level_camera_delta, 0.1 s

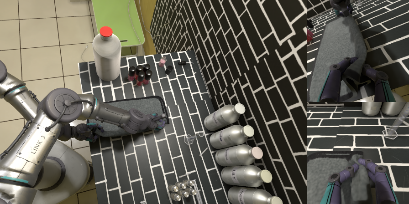R 169 724 187, 69 69 19, 31 -5 -95, 0, tips 0 -3 93, 8 6 96, -8 8 96. L -56 723 138, 80 59 14, -7 33 -94, 0, tips 0 4 92, 8 -5 94, -8 -6 95. Camera 1545, 18 92 34, 98 -19 0

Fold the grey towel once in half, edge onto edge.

R500500500t500512493i500487493m500487494 Lt500474473i500525482m500525482
